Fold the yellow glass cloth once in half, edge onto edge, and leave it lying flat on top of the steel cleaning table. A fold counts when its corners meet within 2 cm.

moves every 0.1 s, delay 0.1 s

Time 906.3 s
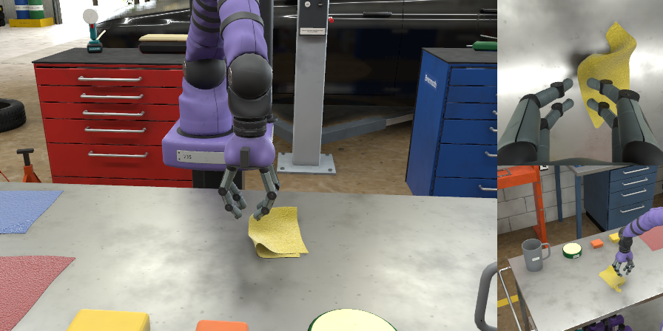C521 R498595459500600500598500482020t518482646i518518646m482518647r482481647e484479521

R504496500
R501499500
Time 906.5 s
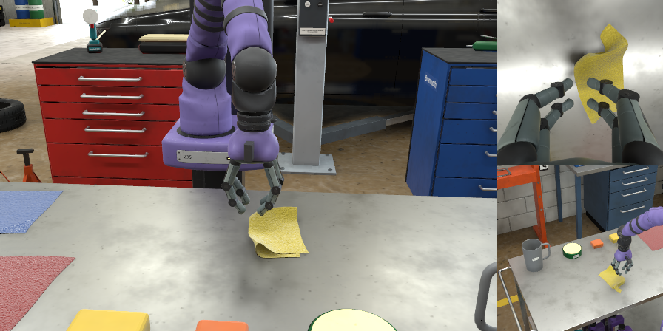C521 R500594459500600500598500482020t518482646i518518646m482518647r482481647e485478522

hold
hold
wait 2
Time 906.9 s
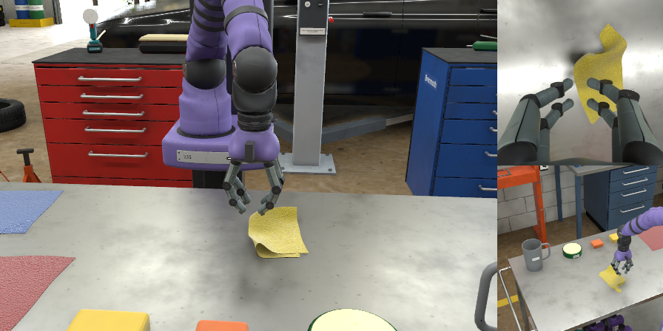C521 R500593459500600500598500482020t518482646i518518646m482518647r482481647e485478522

R498500500
R497500500
hold
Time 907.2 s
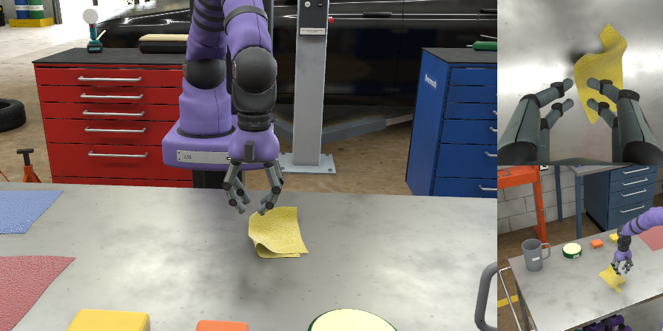C521 R500594459500600500598500482020t518482646i518518646m482518647r482481647e485478522

hold
R500499501500500499500t500498500i500501500m500501500
